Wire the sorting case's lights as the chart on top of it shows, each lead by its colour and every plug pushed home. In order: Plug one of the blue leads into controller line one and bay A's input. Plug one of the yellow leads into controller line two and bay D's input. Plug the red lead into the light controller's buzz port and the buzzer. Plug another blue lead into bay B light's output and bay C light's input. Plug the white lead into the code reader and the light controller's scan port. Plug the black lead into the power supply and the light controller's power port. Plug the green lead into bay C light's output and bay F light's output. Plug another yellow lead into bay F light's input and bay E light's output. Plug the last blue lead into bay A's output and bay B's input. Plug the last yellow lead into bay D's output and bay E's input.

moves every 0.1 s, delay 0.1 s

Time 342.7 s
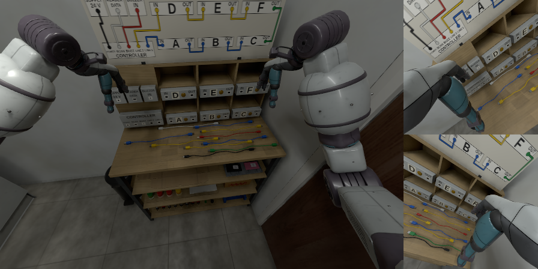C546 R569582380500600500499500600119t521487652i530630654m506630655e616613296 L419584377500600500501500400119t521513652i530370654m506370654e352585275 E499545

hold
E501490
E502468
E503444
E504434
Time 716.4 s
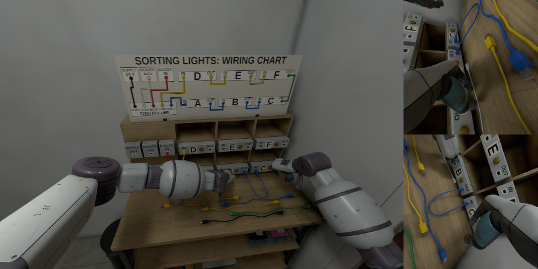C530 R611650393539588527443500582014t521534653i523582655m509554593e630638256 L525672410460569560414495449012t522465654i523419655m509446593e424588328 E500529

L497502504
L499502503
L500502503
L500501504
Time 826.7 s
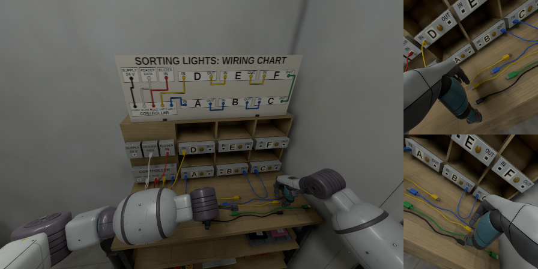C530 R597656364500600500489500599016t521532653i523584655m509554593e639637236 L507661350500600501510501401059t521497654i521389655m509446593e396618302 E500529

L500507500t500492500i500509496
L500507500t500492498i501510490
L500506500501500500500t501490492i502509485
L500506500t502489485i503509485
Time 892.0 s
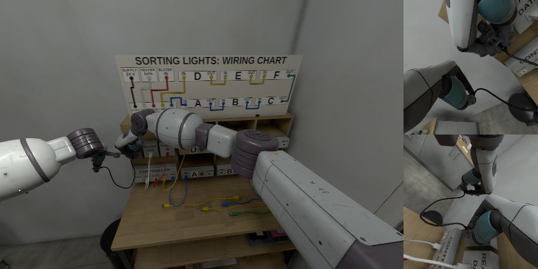C530 R415620402499595531400499500000t524545653i524570655m509556579e540568334 L381622383461592499527510404000t522455653i524428655m508444578e341570265 E500529

R502500508
hold
R502500509
R503500509
R503500510t502530487
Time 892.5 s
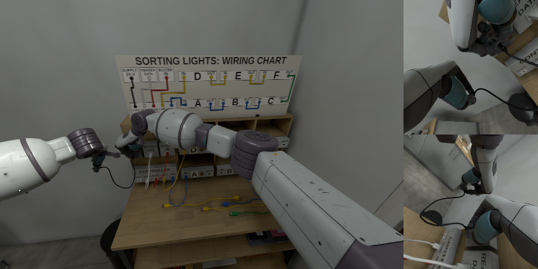C530 R415620403499595531400499500000t524545653i524570655m509555578e539568334 L381622383461592499527510404000t522455653i524428655m508444578e341570265 E500529

hold
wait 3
R502500508
R502500506
R501500505
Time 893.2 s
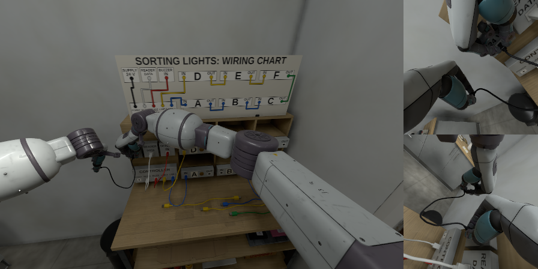C530 R415620403499595532400499500000t524545653i524570655m509556579e540568334 L381622383461592499527510404000t522455653i524428655m508444578e341570265 E500529

R501500504e499495500
R500500503
R500500502
R500500501
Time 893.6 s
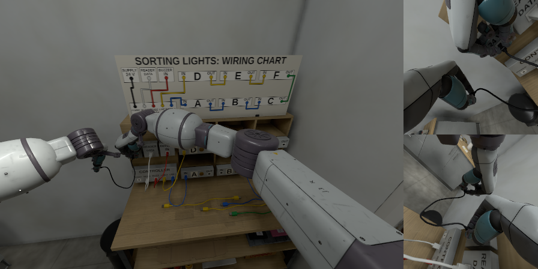C530 R415620402499595532400499500000t523545653i524570655m509556579e540567334 L381622383461592499527510404000t522455653i524428655m508444578e341570265 E500529

hold
hold
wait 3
R500500500
R500500499
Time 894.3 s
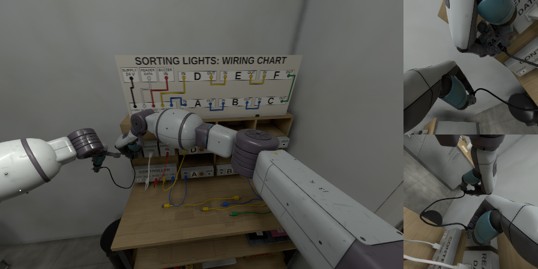C530 R415620402499595532400499501000t523545653i524570655m509556579e540567333 L381622383461592499527510404000t522455653i524428655m508444578e341570264 E500529

hold
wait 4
R500499499
hold
hold
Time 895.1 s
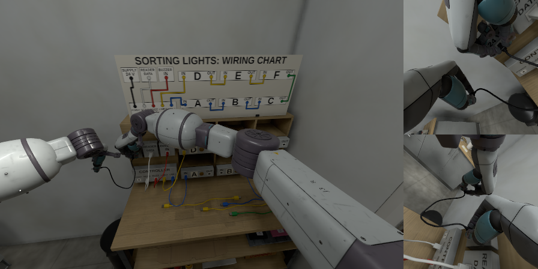C530 R415620402500595531400499501000t522545653i524571655m509556579e540567333 L381622383461592499527510404000t522455653i524428655m508444578e341570264 E500529

Rt502515495i503484494
Rt501500500i500499500
Rt500499500i500501500
hold
R500499500t500500499i500500499
Ri500501500
Rt500496500i499505500m500500501
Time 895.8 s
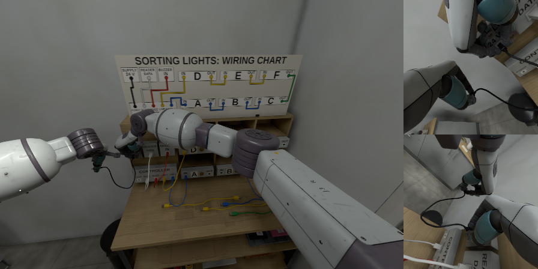C530 R415620402500595531400499501002t522542653i524573655m509556579e540567333 L381622383461592499527510404000t522455653i524428655m508444578e341570264 E500529

Rt500493500i499508499m500501504
Ri499506500m500498508
R500500500t500497500m500499506
Rm500499510
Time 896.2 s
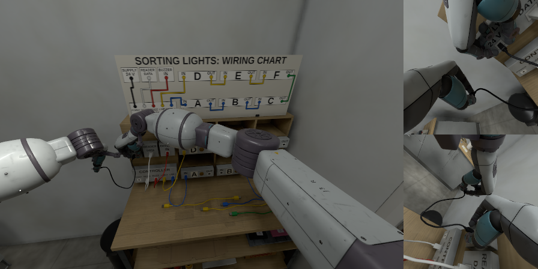C530 R415620402500595531400499501011t522536653i523580655m509554585e540567333 L381622383461592499527510404000t522455653i524428655m508444578e341570264 E500529

Rm499500509
Rm499501509
Rm500501506
Rm500501503
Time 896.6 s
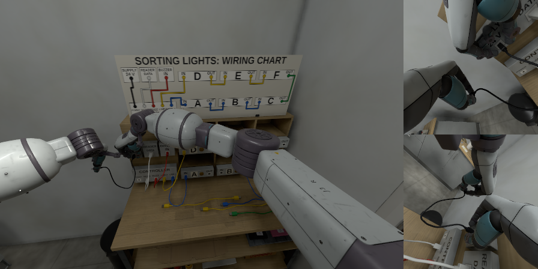C530 R415620402500595532400499501011t522536653i523580655m508554595e540567334 L381622383461592499527510404000t522455653i524428655m508444578e341570264 E500529

hold
hold
L500500500500501499500
R500499500m500500499
L499500499500502500500
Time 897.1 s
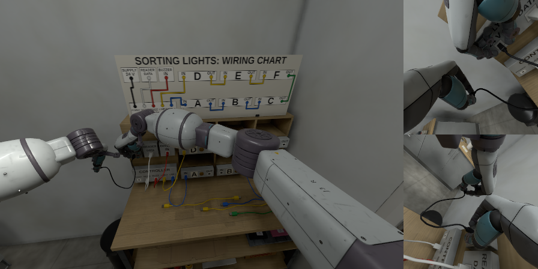C530 R415620401500595532400499501011t522536653i523580655m508555596e540567334 L381622383462592499526510404000t522455653i524428655m508444578e340570264 E500529

R500498500m500500498 L499501499500503500500
R500497499 L500501499500503500500
R500496499m501500498 L500500499500504500500
R500496499m500500498 L500500499500505500500
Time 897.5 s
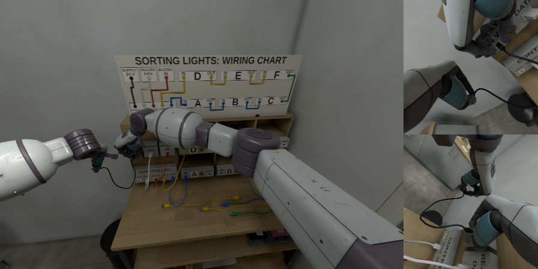C530 R415619401500595532400499501011t522536653i523580655m508555595e540566334 L381623382461592501521510403000t522455653i524428655m508444578e340569262 E500529

R500496499 L499501499501507500500
R500494498 L498502498501508500500
R500493498 L498501498500508500500
R500493497 L499501498500509499500
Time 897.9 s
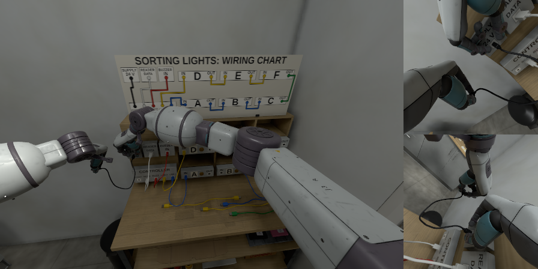C530 R415616400500595531400499501011t522536653i523580655m508555593e541565334 L380623382461592506511511401000t522455653i524428655m508444578e338568258 E500529

R500493497 L499501498500510499500
R501492498 L498502497500511500500
R502492497 L499501498500512500500
R503493494500501500500 L499502498500513500500
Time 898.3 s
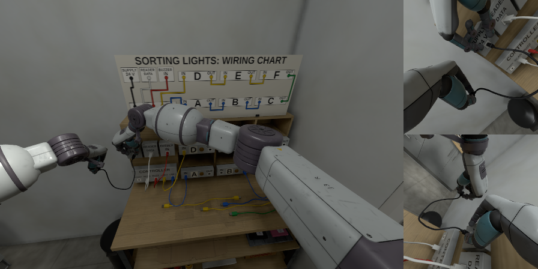C530 R415613400500595532400499501011t522536653i523580655m508555593e541564334 L380624381462592511497510401000t522455653i524428655m508444578e336567254 E500529

R503494491500503500500 L500503498500513501500
R503494488500503500500e510490502 L500505498499513502500e496493490
R504495487500503500500 L499505499499514502500
R505495488499504500500 L499504500499514502500
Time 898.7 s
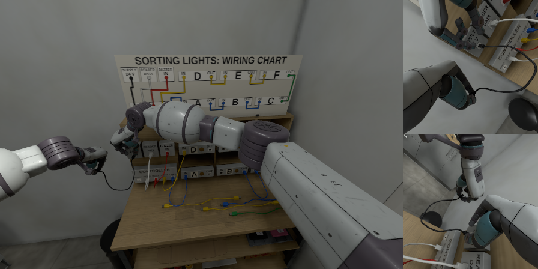C530 R417611395501595532400499505011t522536653i523580655m508555593e545561334 L380625381463591517478509403000t522455653i524428655m508444578e335565249 E500529

R504495488499504500500 L500505499499514502500
R504495488500504500500 L500505499500513502500
R504496488500504500500 L499505499500513502500
R505495488500503500500 L500505499499514502500
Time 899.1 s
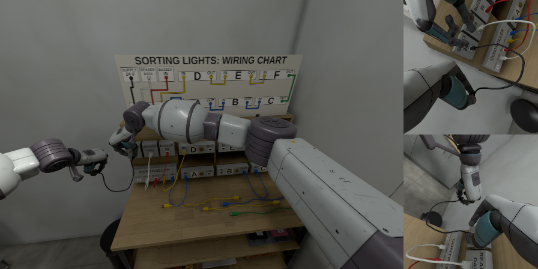C530 R419609390503595531401499512011t522536653i523580655m508555593e550558335 L380627381464590525456507410000t522455653i524428655m508444578e333563245 E500529

R504495488500503500500 L500505499499514502500
R504495488499504500500 L500505499499514502500
R504495488499504500500e506491500 L500505499499513502500
R504495488500504500500 L499504499499513502500
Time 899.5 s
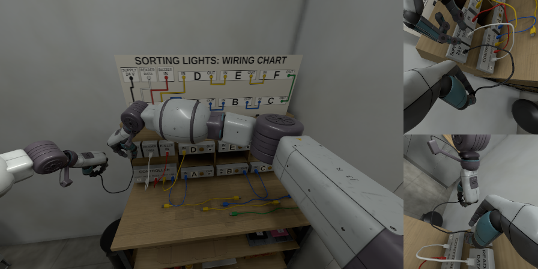C530 R421607384504595531401499517011t522536653i523580655m508555593e554556335 L380629381466589531439504421000t522455653i524428655m508444578e333563244 E500529

R505495488500504499500 L500504499499514502500
R506498486500505499500 L501506499499514502500
R507498486500507500500 L502507501499513501500
R509501485501510500500 L503510502499512500500
